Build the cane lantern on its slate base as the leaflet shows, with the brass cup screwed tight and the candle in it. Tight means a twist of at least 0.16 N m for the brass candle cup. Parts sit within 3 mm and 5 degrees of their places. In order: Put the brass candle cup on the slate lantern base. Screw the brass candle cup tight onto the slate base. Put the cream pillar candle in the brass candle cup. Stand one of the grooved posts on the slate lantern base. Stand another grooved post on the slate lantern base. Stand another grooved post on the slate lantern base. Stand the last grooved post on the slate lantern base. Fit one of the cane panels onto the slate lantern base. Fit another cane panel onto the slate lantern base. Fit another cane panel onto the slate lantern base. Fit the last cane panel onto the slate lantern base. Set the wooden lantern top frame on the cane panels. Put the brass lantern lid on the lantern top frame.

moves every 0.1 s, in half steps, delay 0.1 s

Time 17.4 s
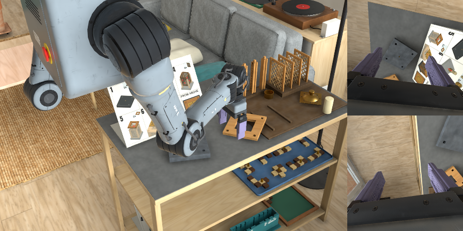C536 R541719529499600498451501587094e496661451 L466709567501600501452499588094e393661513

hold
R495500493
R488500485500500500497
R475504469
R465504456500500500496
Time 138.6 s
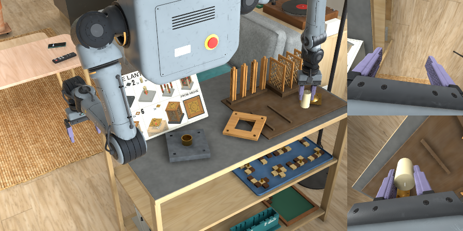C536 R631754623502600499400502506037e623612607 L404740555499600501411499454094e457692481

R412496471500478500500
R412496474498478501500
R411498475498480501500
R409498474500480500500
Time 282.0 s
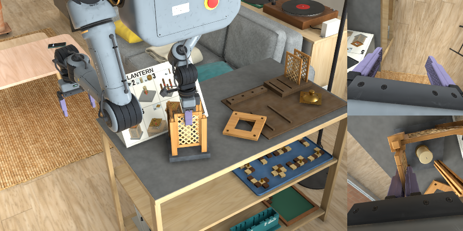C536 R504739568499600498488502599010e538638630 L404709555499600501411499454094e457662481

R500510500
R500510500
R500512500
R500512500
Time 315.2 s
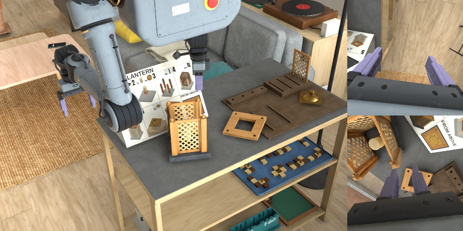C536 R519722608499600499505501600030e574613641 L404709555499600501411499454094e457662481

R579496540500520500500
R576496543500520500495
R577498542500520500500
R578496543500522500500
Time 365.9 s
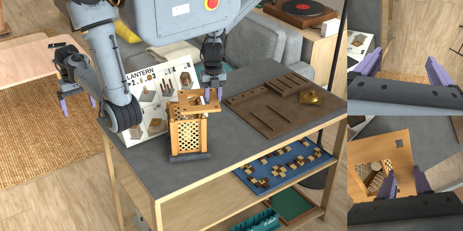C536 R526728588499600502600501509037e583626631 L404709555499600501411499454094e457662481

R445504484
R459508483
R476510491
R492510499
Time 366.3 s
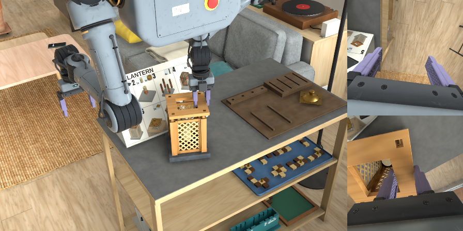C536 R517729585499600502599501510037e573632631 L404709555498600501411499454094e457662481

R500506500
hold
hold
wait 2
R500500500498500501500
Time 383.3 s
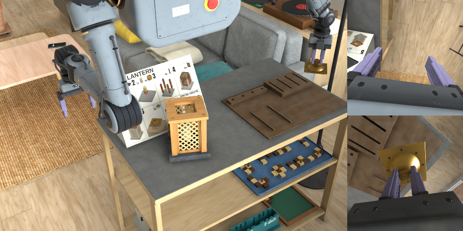C536 R654730661499600501596501471025e610611618 L404710555499600501411499454094e457663481

hold
hold
hold
R491498495
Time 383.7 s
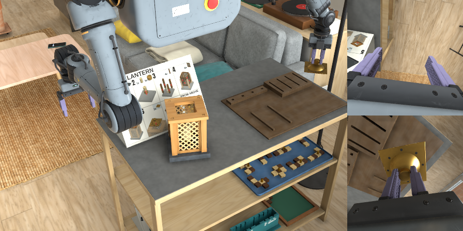C536 R654730661499600501596501471025e610611618 L404709555499600501411499454094e457663481

R479496489
R463492481501496502500
R446488473501494502500
R434488467500494500500
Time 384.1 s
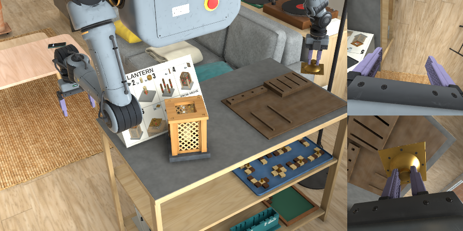C536 R647729657499600502596501472025e614605617 L404709555499600501411499454094e457663481

R428488465500494500500
R425488462498494501500
R425486462498494501500
R424486463501494502500
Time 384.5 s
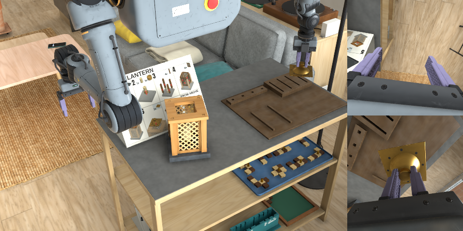C536 R631727649500600501597501477025e620594612 L404709555499600501411499454094e457663481

R425486462501494502500
R427486460498494501500
R424486460498494501500
R422488461500494500500
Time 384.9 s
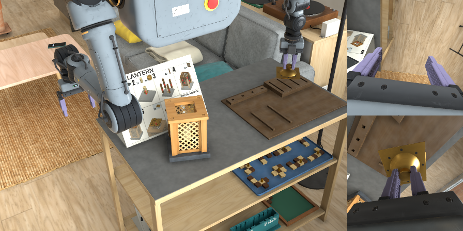C536 R615724640499600502598501482025e623588608 L404709555499600501411499454094e457663481

R425488462500494500500
R425488462498494501500
R424488463498492501500
R424486463500492500500
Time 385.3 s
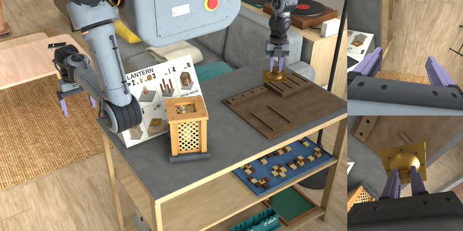C536 R598721632499600502599501486025e624586606 L404709555499600501411499454094e457663481

R425486462500494500500
R425486462501494502500
R424486463500494500500
R425486462498494501500
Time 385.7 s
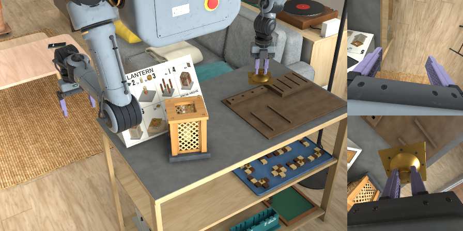C536 R581718623499600502600501492025e623587607 L404709555499600501411499454094e457663481

R424488463498494501500 L500500500
R425488462500494500500
R424486463500492500500e474528532
R425488462500492500500
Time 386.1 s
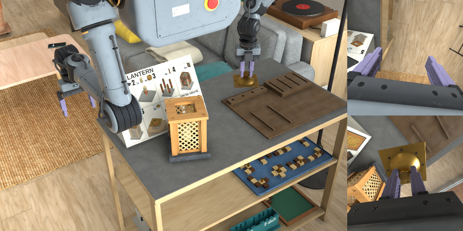C536 R564715614499600502600501497025e620593612 L404709555498600501411499454094e457663481

R424490463500494500500
R423496458500496500500
R422500461500494500500
R424502463
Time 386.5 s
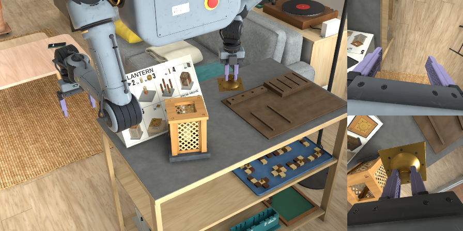C536 R547714606499600502600501501025e611602620 L404709555498600501411499454094e457662481

R424502463500496500500e423558547
R425504462500494500500
R425504462500494500500
R426504459500496500500
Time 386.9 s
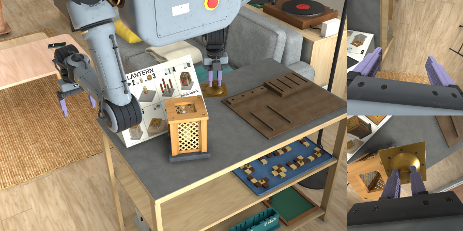C536 R530715597499600502600501505025e595615630 L404709555498600501411499454094e457662481

R424504460500496500500
R424504463500494500500e389548517
R425504462500494500500e382534517
R434510467e391520513
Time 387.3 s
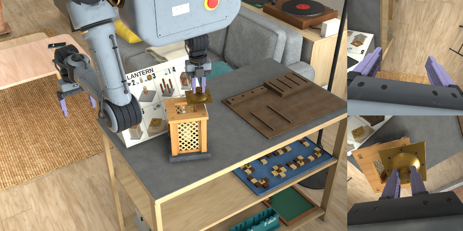C536 R513716589498600502600502509025e572628635 L404709555498600501411499454094e457662481

R449514473e412508507
R468512482e439502506
R481506489
R491502495e484498502
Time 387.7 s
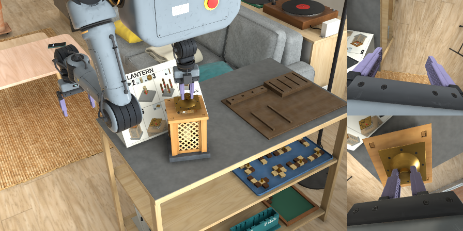C536 R503719583498600502599501510025e552630637 L404709555498600501411499454094e457662481

hold
hold
hold
hold
R500502503499498498500
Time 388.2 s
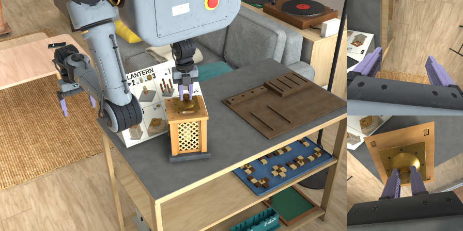C536 R502719583498600502599501510025e550630637 L404709555499600501411499454094e457662481

R498504504497498500500
R495504504
R498504501
R500506500
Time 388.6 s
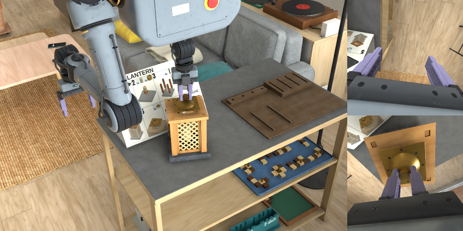C536 R502720583499600501599501511025e550630637 L404709555499600501411499454094e457662481

R501506502
R500506500
R500504500
R500504500
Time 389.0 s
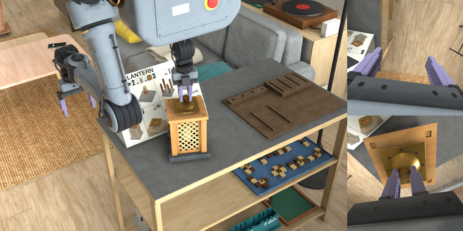C536 R502721584499600501599501511025e551631636 L404709555499600501411499454094e457662481

R500504500
R500504500
R500502500
R500502500
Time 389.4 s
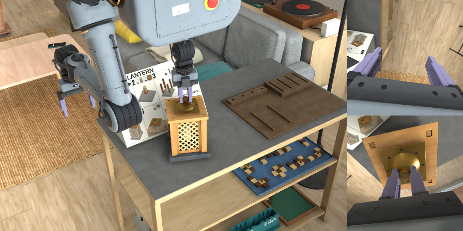C536 R502722583498600501599501511025e551631636 L404709555499600501411499454094e457662481

R500504500
R500504500
R500502500
R500502500
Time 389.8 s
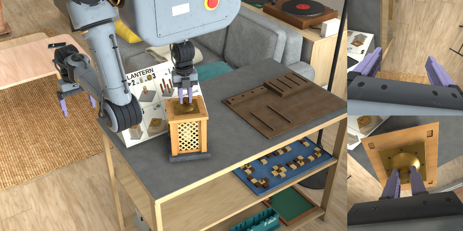C536 R502723583499600501599501511025e551631636 L404709555499600501411499454094e457662481

R500502500
R500502500
R500504500
R500498500
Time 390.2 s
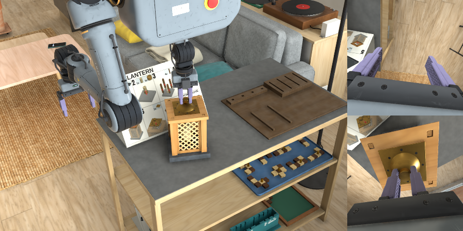C536 R502724583499600501599501511025e551632636 L404709555499600501411499454094e457662481

hold
hold
R500500500
hold
hold
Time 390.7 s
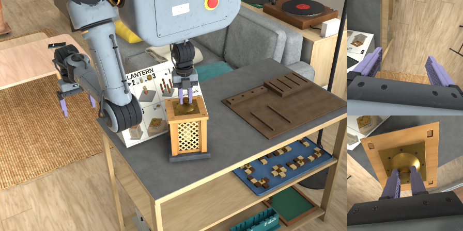C536 R502724583499600501599501511025e551631636 L404709555499600501411499454094e457662481

hold
R500500500500500500518
hold
hold
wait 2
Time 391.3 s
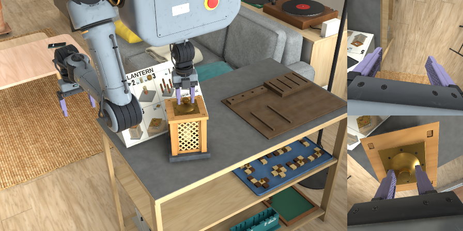C536 R502724583499600501599501511043e551632636 L404709555499600501411499454094e457662481

hold
R500498500
R500490500
R500478500500500500506
R500462503
R502452503500500500529e480470520
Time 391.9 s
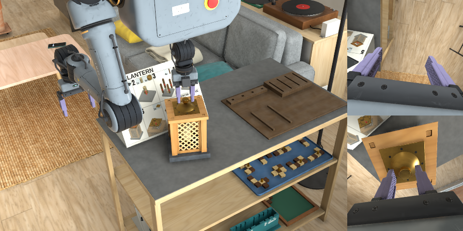C536 R502721583498600501599501511043e551631636 L404709555499600501411499454094e457662481

R511456511497506500500e491452527
R523464520494512499514e522448529
R536478533491518502500
R544490542490522503503
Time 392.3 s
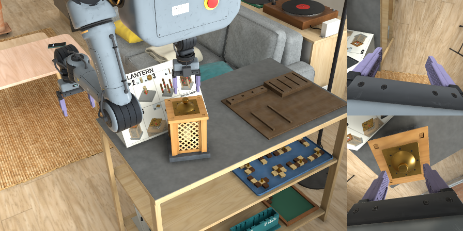C536 R504712586498600499600502506075e551622642 L404709555499600501411499454094e457662481

R548494546490524503500
R548494546490526503504
R548496546490526503500
R549498548490524503503e592456475
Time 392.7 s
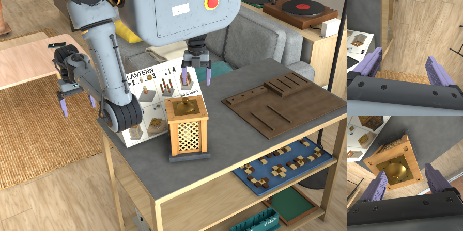C536 R515710596495600492599504488082e575613641 L404709555499600501411499454094e457662481

R549498548490524503500
R548496546490526503503
R548494546490526503500
R549494548490524503503
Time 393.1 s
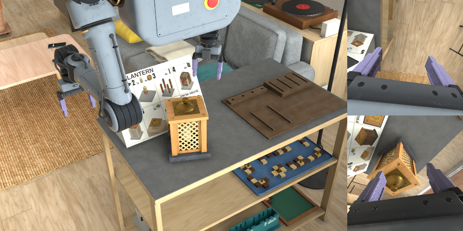C536 R526709607491598485595504468088e594604634 L404709555499600501411499454094e457662481

R548496549490524503500
R547496547490524503500
R542496541490522503500
R533498533491518502503
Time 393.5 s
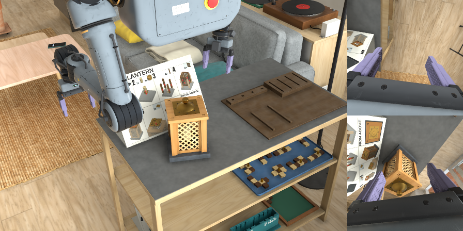C536 R536708618485597479587503451091e606598627 L404709555499600501411499454094e457662481

R520498523496512501500
R513500513498506501500
hold
hold
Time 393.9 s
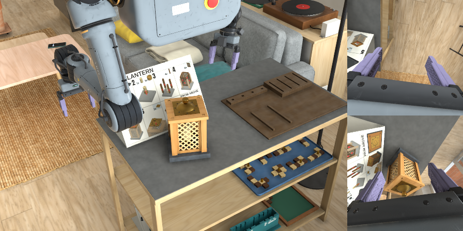C536 R542708623482596477582502442094e610595624 L404709555499600501411499454094e457662481

hold
hold
hold
hold
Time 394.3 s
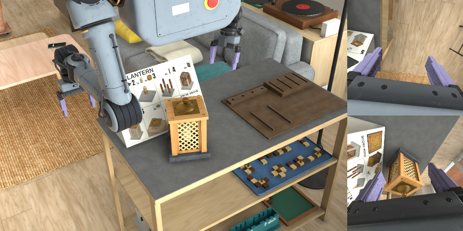C536 R542708623482596477582502442094e610595623 L404709555499600501411499454094e457662481

hold
hold
hold
hold
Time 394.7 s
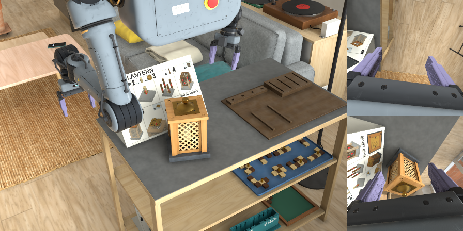C536 R542708623482596477582502442094e610595624 L404709555499600501411499454094e457662481

done
